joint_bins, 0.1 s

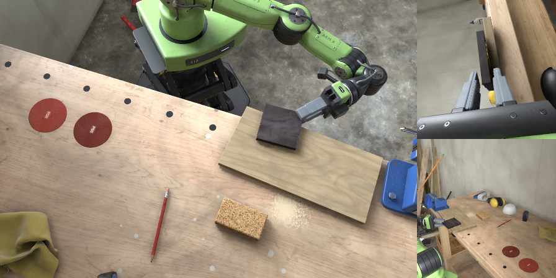R joints -53 98 -85 34 9 107 0, 479 126 27, 3 -100 1, 0 -1 -100, 26. Torso joints 107. Camera 746 -273 923, -33 17 -93, 45 90 0

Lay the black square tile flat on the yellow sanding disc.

128 128 128 128 128 128 128 88 128
